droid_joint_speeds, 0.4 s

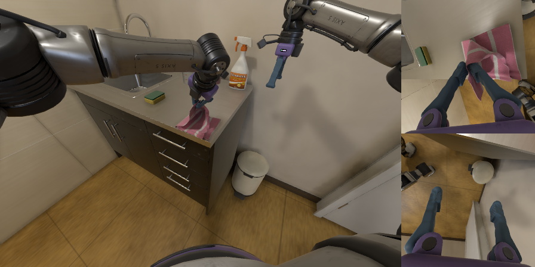R joints 115 49 -100 65 -79 105 -24, 562 -431 1074, 0 0 -100, 65 -76 0, 99. L joints 112 -13 -104 65 -95 78 29, 566 -123 1013, 53 4 -85, -64 -63 -43, 2. Torso joints 167. Camera 121 -21 1263, 72 -19 -67, -25 -97 0

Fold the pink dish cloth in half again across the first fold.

[0.00, 0.00, 0.00, 0.00, 0.00, 0.00, 0.00, 0.01, 0.00, 0.00, 0.00, 0.00, 0.00, 0.00, 0.00, 1.00, 0.000]
